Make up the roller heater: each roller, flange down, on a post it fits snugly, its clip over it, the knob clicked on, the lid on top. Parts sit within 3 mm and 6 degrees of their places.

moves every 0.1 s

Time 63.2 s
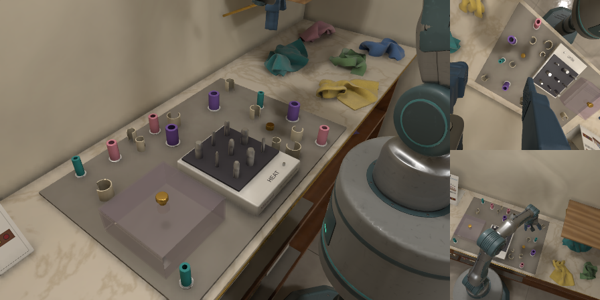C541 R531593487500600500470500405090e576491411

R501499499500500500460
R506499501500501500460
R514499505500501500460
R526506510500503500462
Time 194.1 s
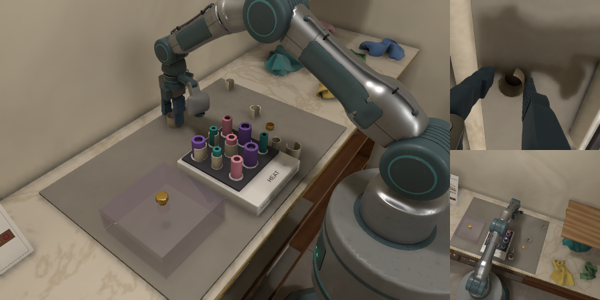C541 R462674489500600500567500426055e527563435

R500498499500500500460
R500498499500500500460
R501498499500500500490
R501499499501500500490
R501497499501500500490
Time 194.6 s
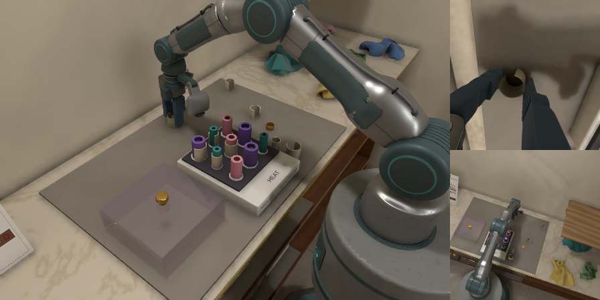C541 R462674489500600500567500426043e527563435

R502489497500501500500
R506479495500503500500
R517468488500506500500
R527461480500509500500
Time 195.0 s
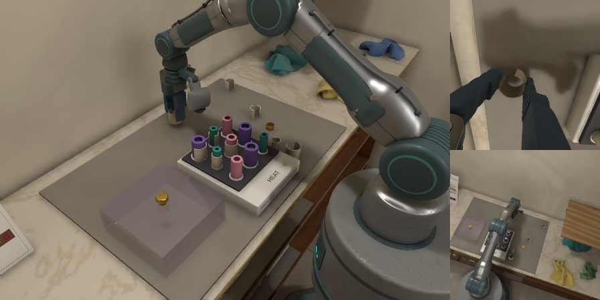C541 R465667487500600500564500423043e530556433

R535459474500511500500
R538462472499512500500
R540466471499513499500
R541468470499514499500
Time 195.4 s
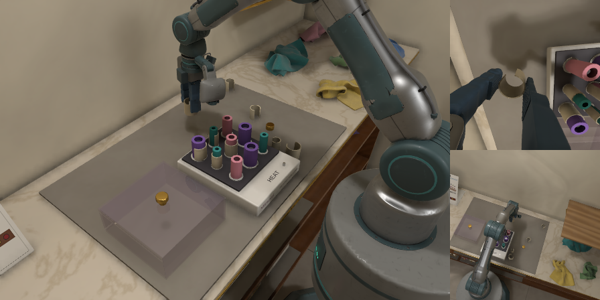C541 R479652476499600501550501413043e542537423

R543470469499514499500
R544471468499514499500
R545473468499514499500
R545476467499513499500
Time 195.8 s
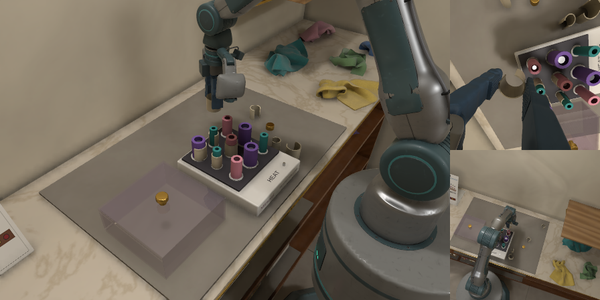C541 R497641463499600500532501405043e557523411

R544480467499512499500
R542486469499511499500
R534497475499509499500
R524508482499506500500
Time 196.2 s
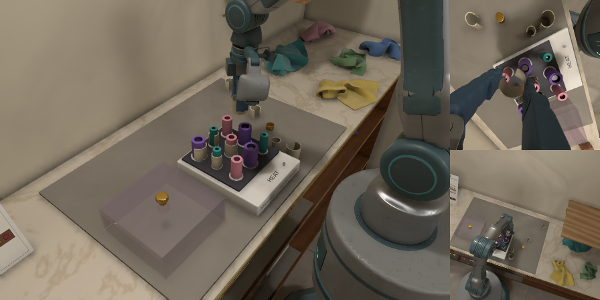C541 R513636451499600500516500401043e571515400

R513514490
R505513496500501500500
R501507499
R501502499
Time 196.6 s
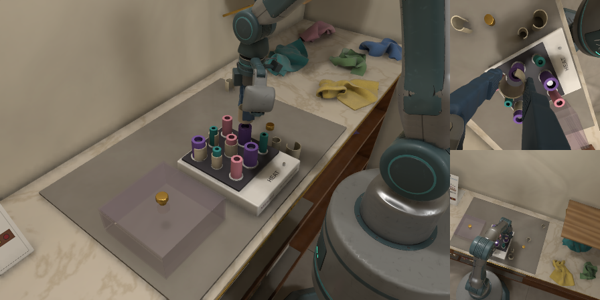C541 R516641449500600500514500401043e571515400

hold
hold
hold
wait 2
R501505499
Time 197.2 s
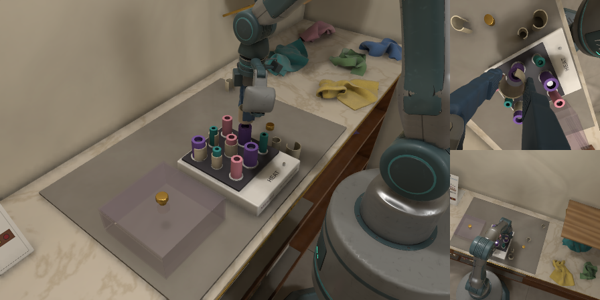C541 R516641449499600500514500401043e571515400

R501510500500500501500
R501512500
R501509499
R501507498
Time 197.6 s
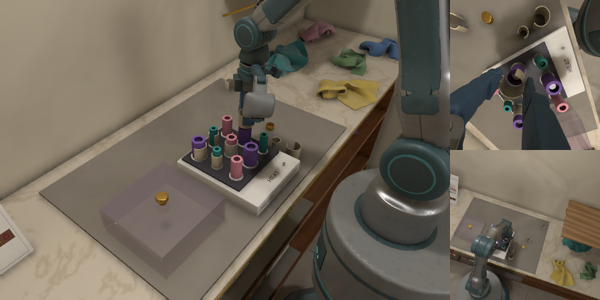C541 R516645449499600500514500401043e569516402

R501506498
hold
hold
hold
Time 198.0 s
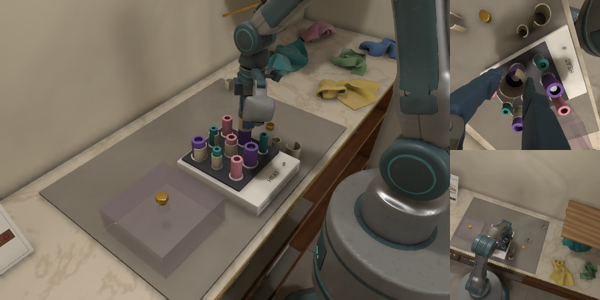C541 R516647449499600500514500401043e568517403

R500508499
R500518499
R500526499
R501525499
